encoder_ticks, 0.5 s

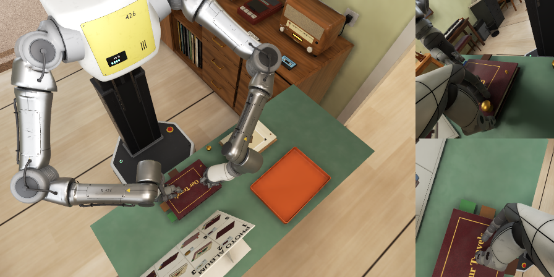R joints 35 43 -53 99 -125 79 -18, 514 -113 56, 24 67 -71, -23 -67 -71, 11, tips 15 31 134, 16 70 135, 7 47 80, -11 44 72. L joints 63 32 -82 81 110 -57 -78, 565 42 47, 1 0 -100, 56 83 0, 36, tips 14 -25 134, 25 -77 135, 6 -77 135, -11 -43 71. Torso joints 847. Base. Camera 851 -246 1108, -38 32 -87, 63 78 1
2446,2534,1450,3170,631,2943,1839,11,15,31,134,16,70,135,7,47,80,-11,44,72,2769,2415,1112,2970,3301,1403,1156,36,14,-25,134,25,-77,135,6,-77,135,-11,-43,71,847,0,0,2048

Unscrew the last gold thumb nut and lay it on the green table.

2443,2530,1447,3162,630,2939,1835,24,16,31,134,12,95,137,7,47,80,-11,44,72,2841,2215,1066,2740,3267,1003,562,36,15,-25,134,25,-77,136,6,-77,135,-11,-43,71,846,0,0,2048
